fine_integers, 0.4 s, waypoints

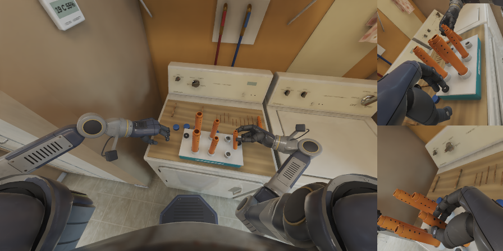R 376 -210 1093, -15 97 -18, 97 11 -21, 13, tips 15 33 124, 23 61 125, 6 62 125, -10 43 56, -22 42 51. L 355 117 1101, 9 -26 -96, -33 90 -27, 35, tips 15 -22 125, 24 -72 126, 7 -72 126, -10 -40 66, -21 -39 60. Base. Head 0 55. Camera 105 0 1565, 57 0 -82, 0 -100 0
37590,-21041,109283,-13412,-12612,-8681,1309,1469,3342,12363,2324,6142,12485,586,6161,12465,-1036,4334,5550,-2208,4152,5063,35528,11683,110072,-5281,30210,-4209,3521,1497,-2167,12462,2420,-7171,12552,663,-7205,12564,-986,-4022,6606,-2137,-3889,5964,0,0,0,0,9594

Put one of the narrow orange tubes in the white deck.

34403,-19774,109224,-10126,-13683,-9226,0,1703,5384,11544,2170,5029,12111,537,5104,11990,-1058,4362,5537,-2169,4148,5055,35504,11657,110146,-5283,30213,-4214,3560,1446,-2114,12466,2425,-7238,12548,665,-7197,12565,-992,-4025,6580,-2092,-3947,5886,1,27,4,-20,9589
